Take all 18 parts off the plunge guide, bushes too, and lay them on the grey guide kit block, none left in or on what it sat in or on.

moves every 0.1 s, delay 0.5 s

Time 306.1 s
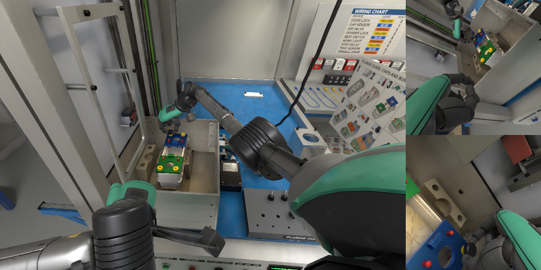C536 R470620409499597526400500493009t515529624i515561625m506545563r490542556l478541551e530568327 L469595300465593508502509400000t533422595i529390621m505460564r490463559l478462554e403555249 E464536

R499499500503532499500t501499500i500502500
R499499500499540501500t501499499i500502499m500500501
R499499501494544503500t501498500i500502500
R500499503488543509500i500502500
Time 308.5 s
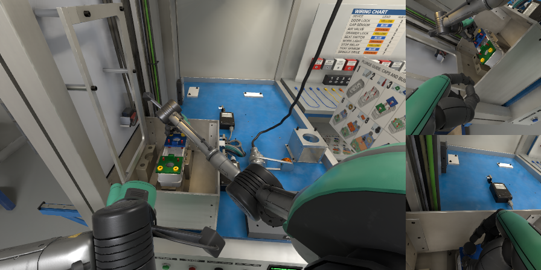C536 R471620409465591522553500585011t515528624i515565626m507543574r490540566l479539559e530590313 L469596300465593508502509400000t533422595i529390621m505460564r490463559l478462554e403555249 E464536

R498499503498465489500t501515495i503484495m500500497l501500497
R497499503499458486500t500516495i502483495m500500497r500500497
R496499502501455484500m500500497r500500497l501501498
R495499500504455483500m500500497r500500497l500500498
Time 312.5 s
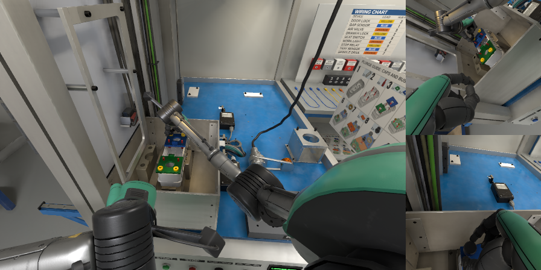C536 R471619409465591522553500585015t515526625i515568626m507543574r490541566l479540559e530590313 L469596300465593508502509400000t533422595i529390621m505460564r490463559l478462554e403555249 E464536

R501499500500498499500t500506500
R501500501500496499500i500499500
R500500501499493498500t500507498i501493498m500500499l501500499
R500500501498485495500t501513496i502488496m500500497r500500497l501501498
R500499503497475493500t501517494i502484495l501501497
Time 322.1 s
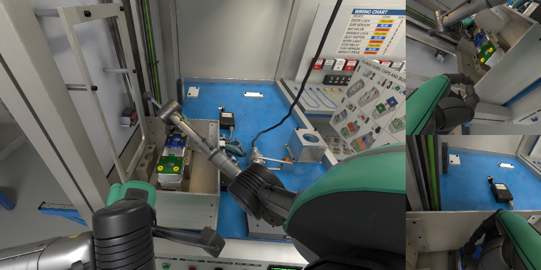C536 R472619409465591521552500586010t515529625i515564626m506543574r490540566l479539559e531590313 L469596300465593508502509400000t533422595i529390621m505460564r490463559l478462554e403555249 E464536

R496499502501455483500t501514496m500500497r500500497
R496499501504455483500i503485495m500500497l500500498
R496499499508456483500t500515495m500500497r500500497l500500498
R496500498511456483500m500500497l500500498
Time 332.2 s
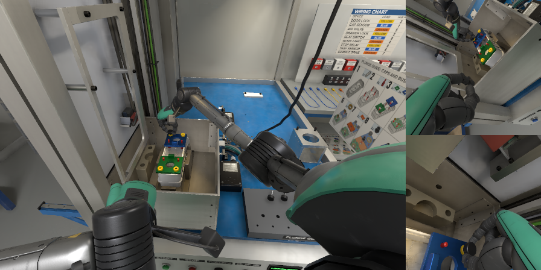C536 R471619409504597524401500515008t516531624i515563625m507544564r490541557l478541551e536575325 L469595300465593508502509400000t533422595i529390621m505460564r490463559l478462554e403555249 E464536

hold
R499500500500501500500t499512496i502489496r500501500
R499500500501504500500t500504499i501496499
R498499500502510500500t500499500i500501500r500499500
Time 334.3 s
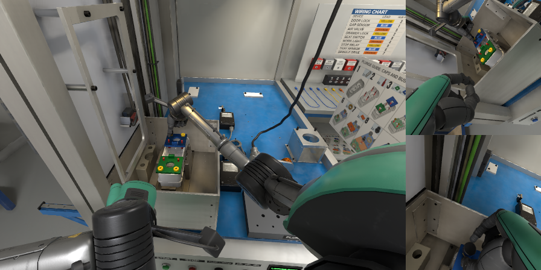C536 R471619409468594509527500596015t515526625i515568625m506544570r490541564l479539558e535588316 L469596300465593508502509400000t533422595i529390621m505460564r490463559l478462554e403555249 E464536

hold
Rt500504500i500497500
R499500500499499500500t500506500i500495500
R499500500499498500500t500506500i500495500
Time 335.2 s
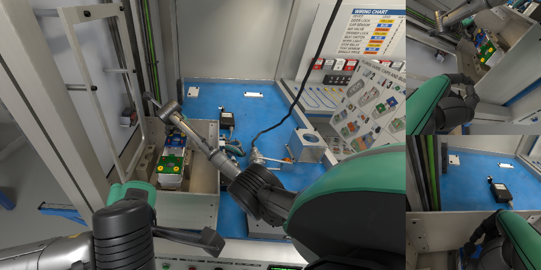C536 R471619408465591521552501585010t515529625i515565626m506543574r490541566l478539560e531590313 L469595300465593508502509400000t533422595i529390621m505460564r490463559l478462554e403555249 E464536

R498499503499458486500i502486495m500500497r500500497
R497498502501455484500m500500497r500500497l501500497
R496499501504455483500m500500497
R496499500508455483500t500516495m500500497r500500497l500500498
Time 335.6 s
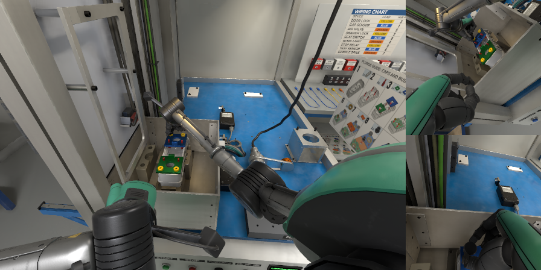C536 R471619409466593512536501593008t516530625i515563625m506544573r490541565l479539559e533589315 L469595300465593508502509400000t533422595i529390621m505460564r490463559l478462554e403555249 E464536

R496499498512456483500m500500497l500500498
R497500497514456485500m500500497r499500497l500500498
R498501497514456489500
R500501498511455494500m500501497r500501498l500501499
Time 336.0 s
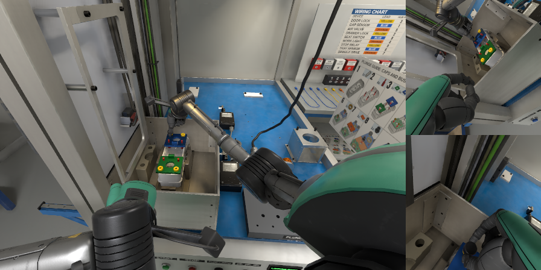C536 R471619409486599496475501597008t516531624i515563625m507544569r491540561l479539555e535581321 L469595300465593508502509400000t533422595i529390621m505460564r490463559l478462554e403555249 E464536

R501500498507454498500
R501500499504460500500
R500500500502469500500r499501499l500501499
R499500499501483500500
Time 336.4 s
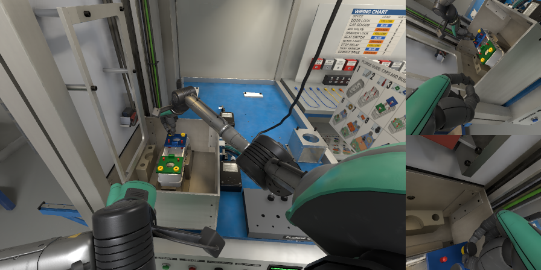C536 R470619409509599512420500560008t516531624i515563625m507544565r490540558l479539553e536577323 L469595300465593508502509400000t533422595i529390621m505460564r490463559l478462554e403555249 E464536

R499500499
R499500499500499500500t499516495r500502499l500501499
hold
hold
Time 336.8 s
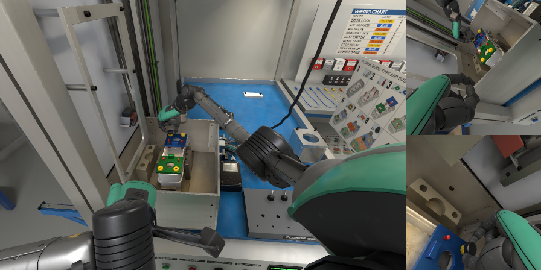C536 R471619409501597525400500503008t516531624i515563625m507545563r490541557l479540552e532570326 L469595300465593508502509400000t533422595i529390621m505460564r490463559l478462554e403555249 E464536

R498499500500504500500t499512496i502490497
R498498500501510500500t500504499i501496499
R498498500502521499500t500499500i500501500r500499500
R498499499502532499500i499502500
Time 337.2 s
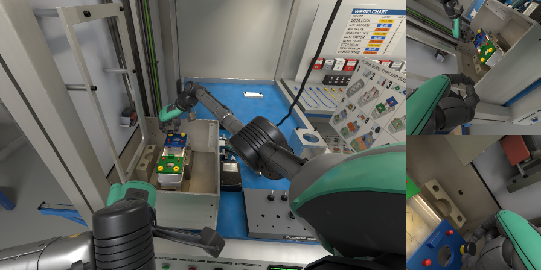C536 R471619409498597526400500493008t516531624i515563625m507545563r490543556l478542551e531568327 L469595300465593508502509400000t533422595i529390621m505460564r490463559l478462554e403555249 E464536

R498499500499540501500t500499500i499502500
R498499501494544503500i500502500
R500499503487543509500
R502500504483541515500i501500500
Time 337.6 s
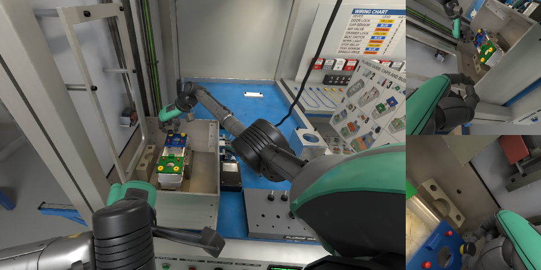C536 R471619409501596526400500503010t516529624i516563625m507545563r490543556l478542550e535573325 L469595300465593508502509400000t533422595i529390621m505460564r490463559l478462554e403555249 E464536

R503501503485541517500i500499500
R504501501489542517500
R504501500493543517500e505514492
R504500499495544517500t500499500i499500500m500500502r500500502l500499501e503516490
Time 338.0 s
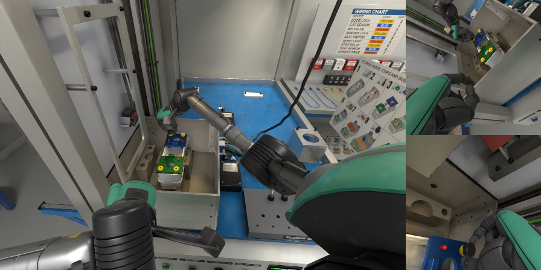C536 R470619409512598517419500559013t516527625i515565625m507545563r490542556l478542550e536578323 L469595300465593508502509400000t533422595i529390621m505460564r490463559l478462554e403555249 E464536

R504500498499545516500i500501500m500499503r500499502l500499502
R502501497501544515500m500500502r500498502l501498502
R501501496503538512500m500500502r500499504l501498502
R500501496503530508500i500501501m500500502r500499504l501498503
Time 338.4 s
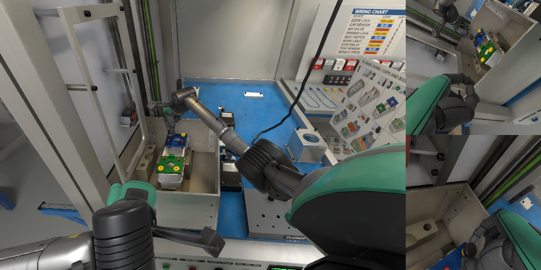C536 R471619409488599496470500595013t516527625i516565625m507545563r490542556l478542550e536582320 L469596300465593508502509400000t533422595i529390621m505460564r490463559l478462554e403555249 E464536

R500501498502518504500t499500500m500497505r500499504l500500505
Rm500498505r500499503l500500504
hold
Rm500500502r500500502l501500502
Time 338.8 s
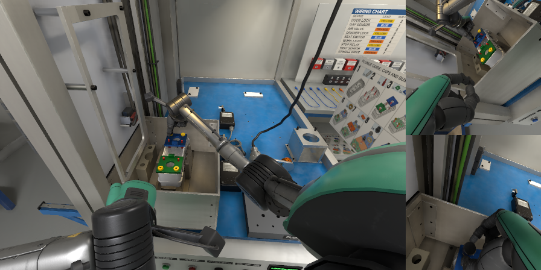C536 R471619409466593512534500594014t516526625i515566625m507544565r490541558l478540552e533589314 L469595300465593508502509400000t533422595i529390621m505460564r490463559l478462554e403555249 E464536

Rt500504500i500495500m499502504r500501503l501500502
R500499499500499500500t500506500i500493500
R500499500499498499500t500506500i500493500m500501502l500500501
R500499500499496498500t500502500i500496499
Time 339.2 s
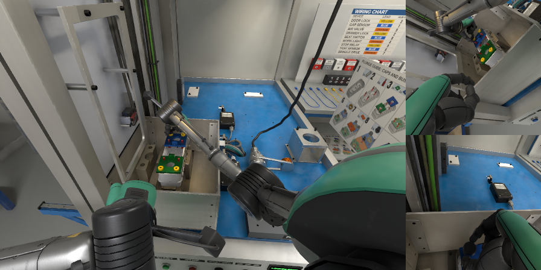C536 R471619409465591522554500584014t515526625i515567626m507542570r490540563l478539557e531590313 L469595300465593508502509400000t533422595i529390621m505460564r490463559l478462554e403555249 E464536

R499499500499493498500t500507498i501490497m500500499r500500499l500500499
R499499501498484496500t501514496i502485495m500500497r500500497l500500497
R499499502497474493500t501517494i503481493l501500497
R498499502498465489500m500500497r500500497
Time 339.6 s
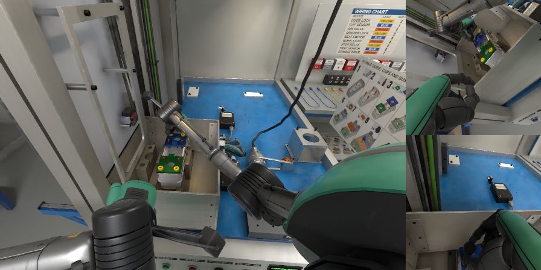C536 R471619408465591521552500585010t515529625i515564627m506544574r490540566l479539560e531590313 L469595300465593508502509400000t533422595i529390621m505460564r490463559l478462554e403555249 E464536

R497499502499458486500i503482494m500500497r500500497l501501497
R496498501501455484500m500500497
R496499500504455483500m500500497r500500497l500500498
R496499499507455483500m500500497r500500497l500500498
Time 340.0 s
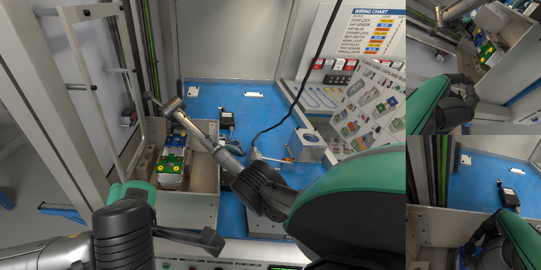C536 R471619409468594510531500595008t515530625i515563626m506544572r490540563l479539557e533588315 L469595300465593508502509400000t533422595i529390621m505460564r490463559l478462554e403555249 E464536

R496499498511456483500
R497500496514456485500m500500497r500501498l500501498
R498500496514456488500
R500501497510454494500i503483494m500500497r499501498
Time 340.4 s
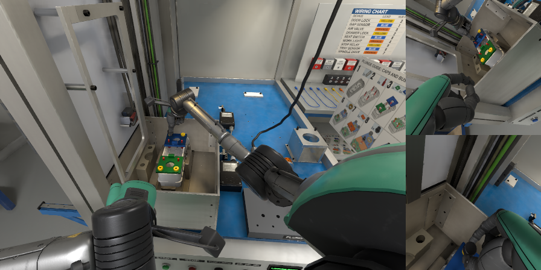C537 R471619409490599497467500594008t515530624i515563626m506544568r490540560l479540554e535581321 L469595300465593508502509400000t533422595i529390621m505460564r490463559l478462554e403555249 E464536

R501500498506454498500
R501500498504460500500m500501498r499501499l500501499
R501500499503470500500
R500500499501483500500
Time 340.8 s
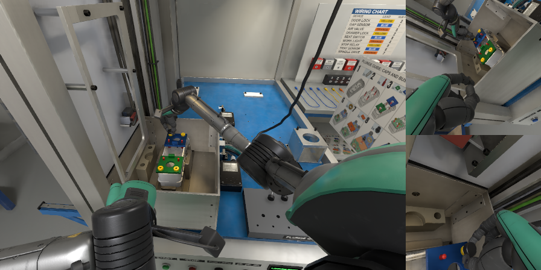C536 R470619409510598515416500554008t515530624i515562626m507544565r491541558l479540552e536577323 L469595300465593508502509400000t533422595i529390621m505460564r490463559l478462554e403555249 E464536

hold
R500500499500499500500
hold
Rt501512497i502488497r500501500
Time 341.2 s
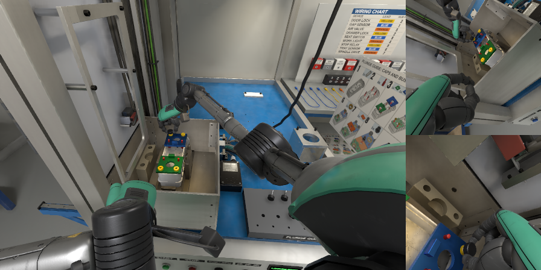C537 R471619409500597525400500499009t515530624i515562626m507545562r490542556l478541551e532570326 L469595300465593508502509400000t533422595i529390621m505460564r490463559l478462554e403555249 E464536

R499499500501504499500t500504499i500496499
R499498500502510499500t500499500i500501500r500499500
R499498500503521499500t500499500r500499500
R499499500503532500500t501499500i500502500
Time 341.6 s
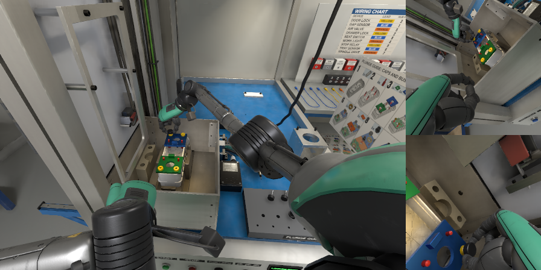C537 R471619408498597525400500493009t515530624i515562626m507545562r490542556l478542551e531568327 L469595300465593508502509400000t533422595i529390621m505460564r490463559l478462554e403555249 E464536

R498499500499540501500t501498500i500502500
R499499501494544503500t501497500i500503500
R500498503487543509500t500499500
R502500504483540515500i500502500m500499505r500500503l500500503
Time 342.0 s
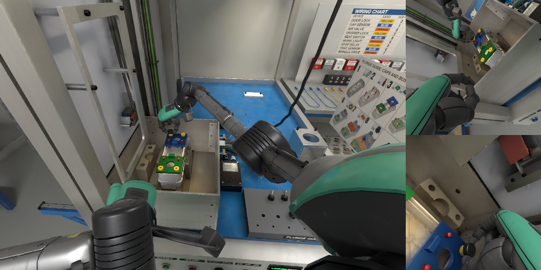C536 R471619409504596527400501509012t515527625i515563626m507545562r490542556l478542551e535573325 L469595300465593508502509400000t533422595i529390621m505460564r490463559l478462554e403555249 E464536

R503500503485540518500m500498507r500499504l500499503
R504500502489542518500m500499508r500499507l501498506
R504500500493544517500m500500506l500499503e504513492
R504500499496544516500m500500505r500500504l500500503
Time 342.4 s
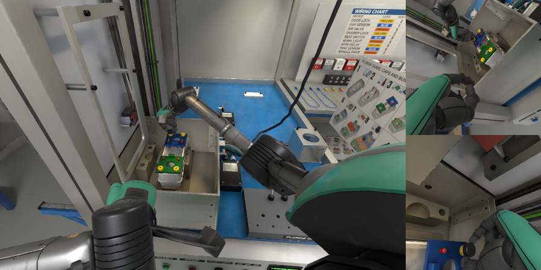C536 R471618409511599513424500566016t515525625i515566626m507545562r490542556l478542551e536578323 L469595300465593508502509400000t533422595i529390621m505460564r490463559l478462554e403555249 E464536

R503501498499545516500m500500502r500500502l500500502
R502502497501544515500m499500502r500500502
R501501496503538512500
R500500497503530508500l501500501
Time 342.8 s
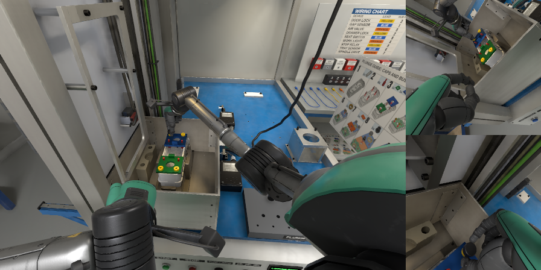C537 R471619409485599497478500598015t515526625i515567626m507543571r490540563l478540556e536582320 L469595300465593508502509400000t533422595i529390621m505460564r490463559l478462554e403555249 E464536

R500500498502518504500
hold
Rl500499501
R500500500
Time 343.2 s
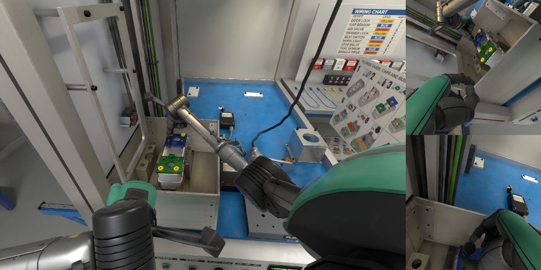C536 R471619409466593515540500592015t515526625i516567626m506543574r490540566l478540558e533589315 L469595300465593508502509400000t533422595i529390621m505460564r490463559l478462554e403555249 E464536

Rt500503500i500496500
R500500500500499500500t500506500i500493500
R500501500500498500500
R500501500500496499500t500505500i500498499
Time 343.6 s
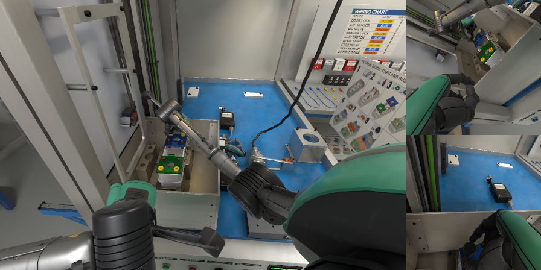C536 R471619408465591522554500584015t515526625i516567626m506543574r490540566l479539560e531590313 L469595300465593508502509400000t533422595i529390621m505460564r490463559l478462554e403555249 E464536

R500500500499493498500t500505498i501492497m500500499l500500499
R500500501498484496500t500511497i502486496m500500497r500500497l501500498
R499500503497474493500t500515495i503481494l501500497
R498499503498465489500m500500497r500500497
R497499502499458486500i502483494m500500497r500500497l501501497
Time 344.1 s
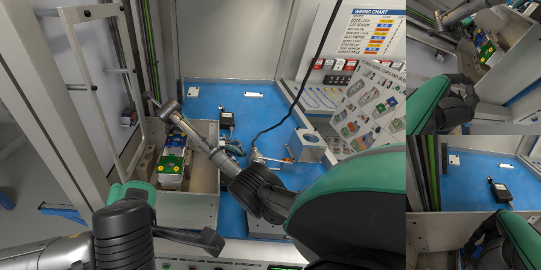C536 R471619409465591521552500586010t516529625i515564626m506543574r490540566l479539560e531590313 L469595300465593508502509400000t533422595i529390621m505460564r490463559l478462554e403555249 E464536

R496499501501455484500m500500497r500500497
R496500500504455483500m500500497r500500497l500500498
R496500499508455482500m500500497r500500497l500500498
R497500498511456482500
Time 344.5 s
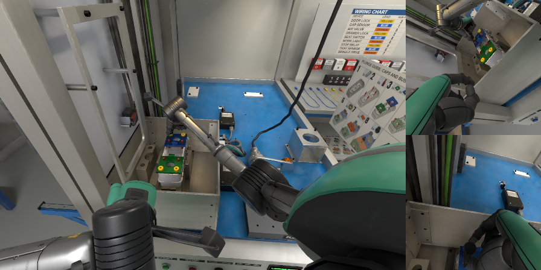C536 R471619409469595508524500597008t515530624i516562626m506543572r490540563l479539557e535587317 L469595300465593508502509400000t533422595i529390621m505460564r490463559l478462554e403555249 E464536

R498501497513456485500m500500497r500501497l500501498
R499501496514456488500
R500501497511454493500i503484495m500500497l500501498
R501501498507454498500
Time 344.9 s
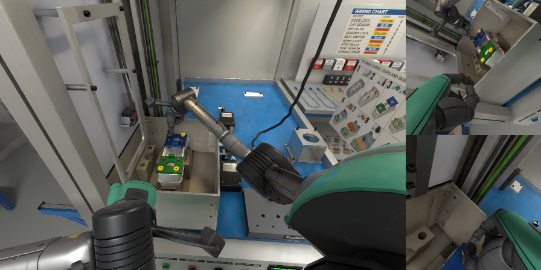C536 R471619409493600497459499591008t515530624i515562625m506544568r490540560l479539554e536579322 L469595300465593508502509400000t533422595i529390621m505460564r490463559l478462554e403555249 E464536

R502501499504460500500m500501498r500501499l500501499
R501501499502470500500
R500501500501483500500
R500501500t502516495r499502499
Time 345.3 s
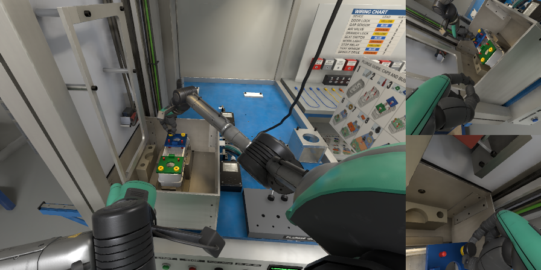C536 R470619409509598520408501538008t515530624i515562625m506544564r490541557l478540552e537576324 L469595300465593508502509400000t533422595i529390621m505460564r490463559l478462554e403555249 E464536

hold
hold
R500500500501504500500t501512497i501489497
R499499500502510499500t500504499i500496499
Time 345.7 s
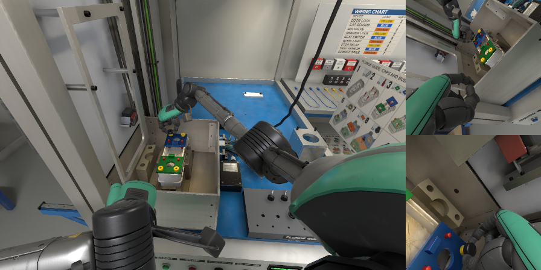C536 R471619409499597525400500496009t515529624i516562626m506545563r490542556l478541551e531569327 L469595300465593508502509400000t533422595i529390621m505460564r490463559l478462554e403555249 E464536

R499499500504521499500t500499500i500501500r500499500
R499499500504532499500t500499500i500501500
R498499500500539501500t500498500i500502500
R498499502495543504500t500498500i500502500
